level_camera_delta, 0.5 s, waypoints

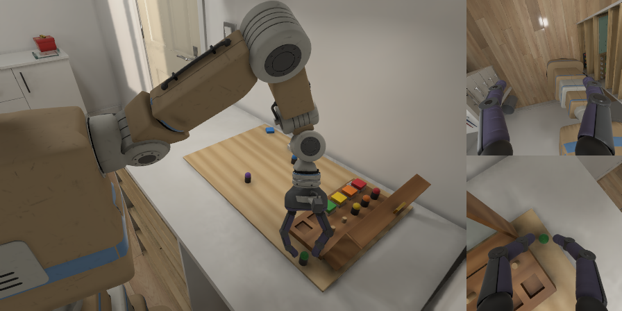R 154 528 375, 0 87 -50, -100 0 1, 29, tips 0 -23 146, 0 22 147. L -863 328 613, 0 100 0, 92 0 40, 126, tips 0 75 146, 0 -74 147. Base. Camera 577, -1 58 82, 100 1 0

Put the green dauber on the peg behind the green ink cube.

R500518501500500500473t500509500i500491500 L500500500 B500500500
